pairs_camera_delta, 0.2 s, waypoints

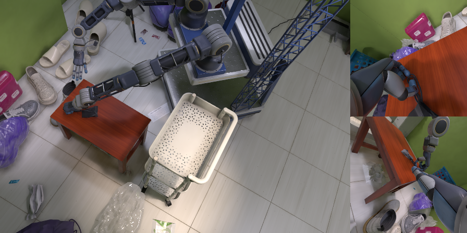R -533 -270 1657, -16 52 84, -2 85 -53, 24, tips 47 87 62, 22 120 82, 4 127 89, -14 121 82. L -557 -30 1574, -13 40 91, 99 -1 14, 6, tips 15 -25 90, 15 -52 90, 6 -37 62, -8 -34 55. Camera 1842, 16 -40 -90

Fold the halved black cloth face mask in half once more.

R: position x=+0 y=-1 z=+1 rotation rx=-0.2 ry=-0.1 rz=-0.8 grip=+1 thumb thumb_x=+0 thumb_y=+0 thumb_z=+0 index index_x=+0 index_y=+0 index_z=+0 middle middle_x=+0 middle_y=+3 middle_z=-4 ring ring_x=+0 ring_y=+0 ring_z=+0 | L: position x=+1 y=+0 z=+6 rotation rx=+0.0 ry=+2.0 rz=-0.8 grip=+3 thumb thumb_x=-1 thumb_y=-1 thumb_z=+0 index index_x=-2 index_y=-6 index_z=+4 middle middle_x=+0 middle_y=+0 middle_z=+0 ring ring_x=+0 ring_y=+0 ring_z=+0
